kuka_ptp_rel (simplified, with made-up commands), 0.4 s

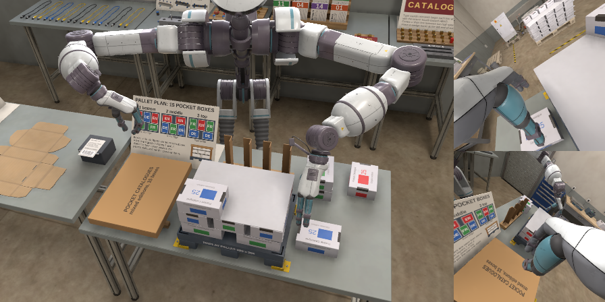R joints 150 95 -112 119 124 -80 -57, 475 -421 1086, 1 0 -100, 12 99 0, 20, tips 22 38 153, 30 78 155, 6 78 154. L joints 121 59 -106 114 56 -52 54, 733 223 931, 1 0 -100, -97 24 -1, 119, tips 21 14 152, 30 -130 153, 6 -130 155. Torso joints 438. Base. Camera 1657 38 2035, -74 -6 -67, -4 100 -5

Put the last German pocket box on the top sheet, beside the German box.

R: PTP_REL {A1 -0.07, A2 0.04, A3 -0.07, A4 0.05, A5 -0.05, A6 0.06, A7 -0.03}
L: PTP_REL {A1 -6.34, A2 2.34, A3 -2.60, A4 -5.02, A5 -4.61, A6 9.09, A7 -2.59}
L: GRIP(118.6)
SET_torso({t1 0.8})
